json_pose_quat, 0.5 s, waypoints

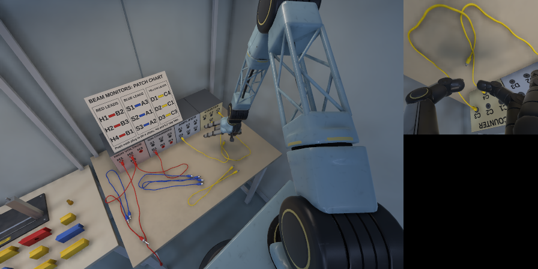R 623 -371 121, 31 -15 -94, 66 75 10, 24, tips 0 -25 158, 30 125 157, 0 22 160, -30 125 157. Camera 142 217 952, 51 -42 -75, -64 -77 0
{"arm": {"position": [0.623, -0.371, 0.121], "rotation": [0.175, 0.355, 0.918, -0.015], "gripper": 0.024, "thumb": [0.000, -0.025, 0.158], "index": [0.030, 0.125, 0.157], "middle": [0.000, 0.022, 0.160], "ring": [-0.030, 0.125, 0.157]}}

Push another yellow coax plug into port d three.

{"arm": {"position": [0.627, -0.361, 0.111], "rotation": [0.168, 0.518, 0.837, -0.054], "index": [0.030, 0.126, 0.157], "ring": [-0.030, 0.124, 0.158]}}
